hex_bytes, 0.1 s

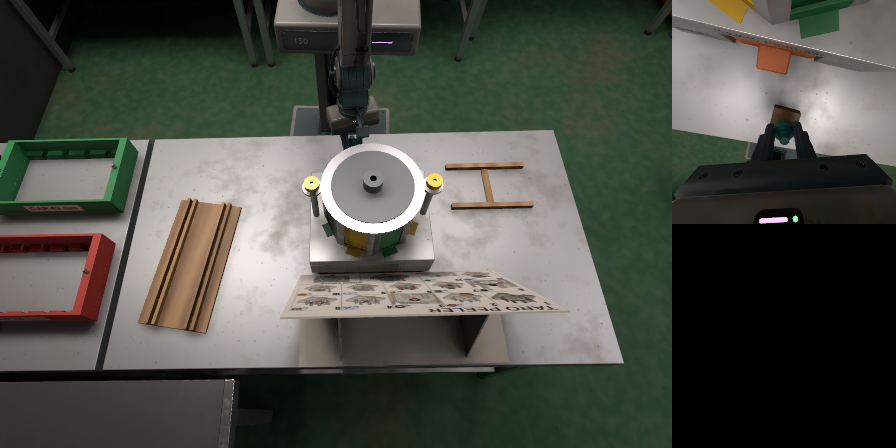R 19 800 604, 0 100 0, -96 0 -29, 26. Base. Camera 848, -2 90 43, 100 3 0

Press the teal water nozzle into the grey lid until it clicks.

82A80D6CC800800800FFF800800800
